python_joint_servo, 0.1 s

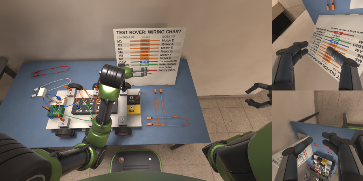R joints 70 15 119 66 -100 143, 375 -558 1086, 41 19 -89, -91 -4 -42, 24, tips 0 -22 145, 12 20 147, -12 20 146. L joints -27 7 134 -15 -100 -72, 518 -29 1116, 50 -68 -54, 46 73 -51, 49, tips 0 34 146, 12 -33 147, -12 -33 146. Torso joints 658. Base. Head -1 60. Camera 99 -4 1647, 50 -1 -87, -3 -100 0
right.servo_j([1.222, 0.255, 2.079, 1.155, -1.752, 2.495])
right.gripper.move(0.024)
right.move_thumb(0.000, -0.022, 0.145)
right.move_index(0.012, 0.020, 0.147)
right.move_middle(-0.012, 0.020, 0.146)
left.servo_j([-0.468, 0.116, 2.335, -0.265, -1.738, -1.259])
left.gripper.move(0.049)
left.move_thumb(0.000, 0.034, 0.146)
left.move_index(0.012, -0.033, 0.147)
left.move_middle(-0.012, -0.033, 0.146)
torso.move(0.658)
base.move(0.000, 0.000, 0.000)
head.move(-0.026, 1.047)

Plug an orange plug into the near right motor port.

right.move_thumb(0.000, -0.021, 0.145)
left.servo_j([-0.570, 0.141, 2.309, -0.371, -1.732, -1.567])
left.gripper.move(0.050)
left.move_index(0.012, -0.033, 0.146)
